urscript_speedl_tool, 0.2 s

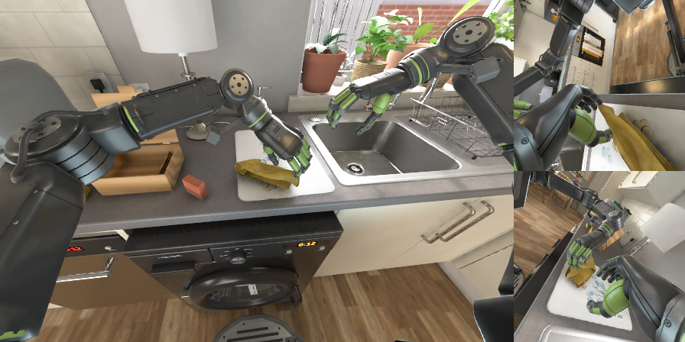R 221 201 385, -26 96 1, -96 -26 5, 52, tips 15 13 124, 21 80 125, 4 81 125, -13 81 122, -28 83 109. L 77 295 343, 28 92 27, -73 3 68, 53, tips 16 -12 124, 21 -82 125, 4 -78 125, -13 -79 122, -27 -81 109. Base. Head -6 42. Camera 386, 0 67 74, 100 0 0

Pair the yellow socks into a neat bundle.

speedl(in_tool([0.000, 0.002, 0.000, 0.00, 0.00, 0.00]), a=5) # right
rq_move(117) # right
set_thumb([0.000, 0.000, 0.000]) # right
set_index([0.000, 0.000, 0.000]) # right
set_middle([0.000, 0.000, 0.000]) # right
set_ring([0.000, 0.000, 0.000]) # right
set_little([0.000, 0.000, 0.000]) # right
speedl(in_tool([0.022, 0.055, -0.075, -0.08, 0.07, -0.64]), a=5) # left
rq_move(107) # left
set_thumb([0.000, 0.000, 0.000]) # left
set_index([-0.002, 0.005, 0.003]) # left
set_middle([0.000, 0.000, 0.000]) # left
set_ring([0.000, 0.000, 0.000]) # left
set_little([-0.005, -0.013, -0.001]) # left
set_base([0.000, 0.000, 0.00])
set_head([0.00, 0.00])
